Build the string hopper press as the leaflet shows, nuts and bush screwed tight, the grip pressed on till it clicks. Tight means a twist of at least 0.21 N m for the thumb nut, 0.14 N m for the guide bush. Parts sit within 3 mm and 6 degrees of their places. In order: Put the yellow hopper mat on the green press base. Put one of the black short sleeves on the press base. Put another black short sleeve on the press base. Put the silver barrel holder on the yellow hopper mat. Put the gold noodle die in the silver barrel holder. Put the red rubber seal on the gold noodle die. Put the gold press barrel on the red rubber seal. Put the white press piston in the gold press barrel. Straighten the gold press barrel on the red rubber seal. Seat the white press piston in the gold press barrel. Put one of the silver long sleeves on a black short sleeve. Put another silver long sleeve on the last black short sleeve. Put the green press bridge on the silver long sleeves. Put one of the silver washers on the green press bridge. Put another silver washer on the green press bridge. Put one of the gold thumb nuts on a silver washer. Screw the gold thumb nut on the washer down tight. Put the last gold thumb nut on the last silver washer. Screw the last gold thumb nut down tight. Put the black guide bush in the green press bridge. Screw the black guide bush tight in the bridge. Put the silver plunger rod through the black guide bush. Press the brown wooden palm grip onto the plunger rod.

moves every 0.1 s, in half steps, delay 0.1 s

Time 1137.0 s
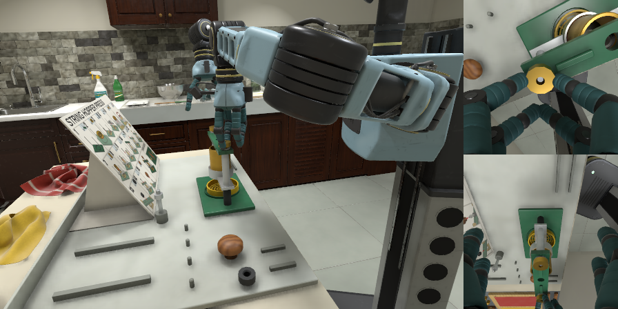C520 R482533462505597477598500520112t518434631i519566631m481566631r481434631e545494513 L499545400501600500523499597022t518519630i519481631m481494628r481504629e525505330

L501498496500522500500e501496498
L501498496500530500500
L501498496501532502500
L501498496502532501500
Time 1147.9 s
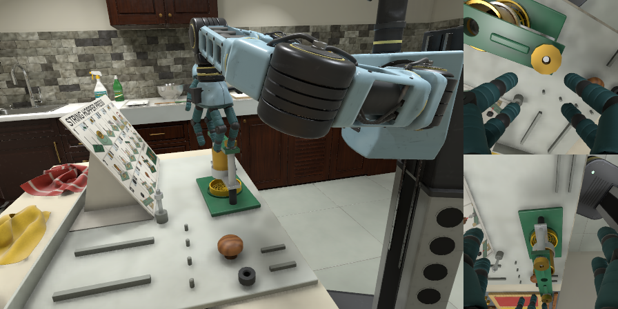C520 R482533462505597477598500520112t518434631i519566631m481566631r481434631e545493514 L491544397500600499563499422046t518531631i519469631m481469631r481531631e523509331

L529502508500472500500
L526502505500468500500
L521502502500464500500
L515500500500462500500
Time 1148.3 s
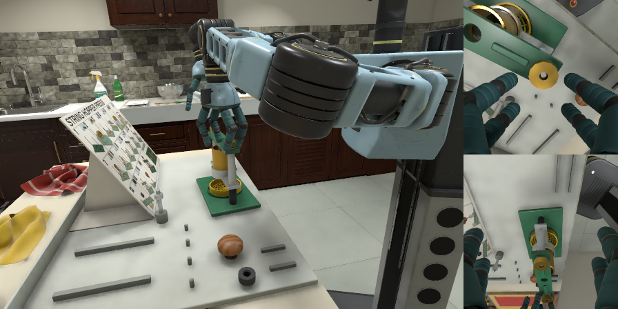C520 R482533462505597477598500520112t518434631i519566631m481566631r481434631e545493514 L495544399500600499576499435046t518531631i519469631m481469631r481531631e524509330

L510500497500460500500
L509498495500460500500
L509498495500458500500
L510498497500458500500
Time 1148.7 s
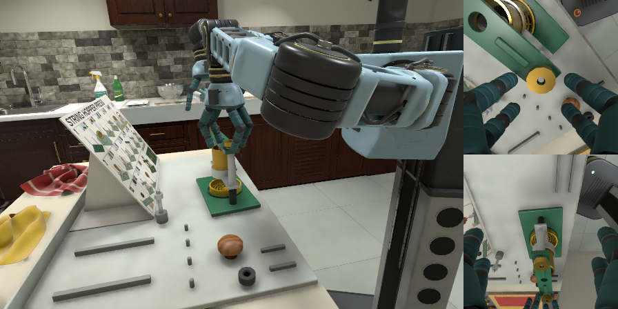C520 R482533462505597477598500520112t518434631i519566631m481566631r481434631e545493514 L496544398500600499587499451046t518531631i519469631m481469631r481531631e524509329

L510498499500458500500
L508498500500460500500t500499500i500502500m500501500r500499500
L508498498500460500500i500501500
L508498498500458500500
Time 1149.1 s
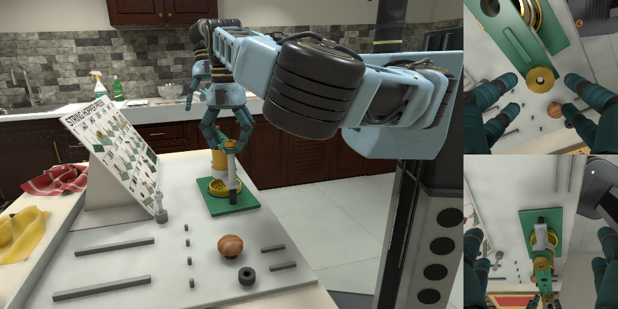C520 R482533462505597477598500520112t518434631i519566631m481566631r481434631e545493514 L497544398501600499597499477045t518531631i519469631m481469631r481531631e525509328

L510500499500458500500e503492497
L511500501500458500500
L509500502500460500500
L509498502500460500500
